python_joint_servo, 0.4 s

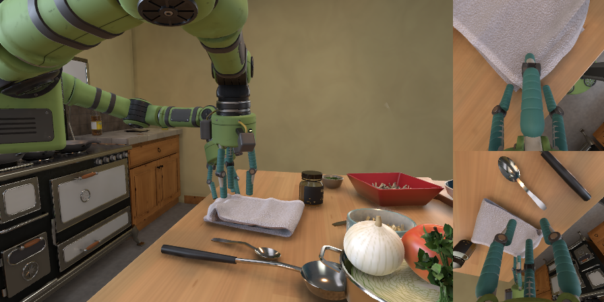R joints 115 65 -121 122 -86 73 129, 411 -259 111, 6 7 -100, -97 -25 -7, 45. L joints 70 17 -80 77 89 -66 -14, 506 -65 37, -5 -50 -87, -92 -31 23, 65. Torso joints 808. Camera 121 -745 271, 48 86 -15, 87 -49 0
right.servo_j([2.009, 1.133, -2.115, 2.123, -1.495, 1.269, 2.252])
right.gripper.move(0.045)
left.servo_j([1.213, 0.290, -1.390, 1.346, 1.555, -1.153, -0.241])
left.gripper.move(0.065)
torso.move(0.808)

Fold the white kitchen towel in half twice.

right.servo_j([2.008, 1.133, -2.115, 2.121, -1.494, 1.268, 2.251])
left.servo_j([1.192, 0.276, -1.396, 1.318, 1.542, -1.135, -0.260])
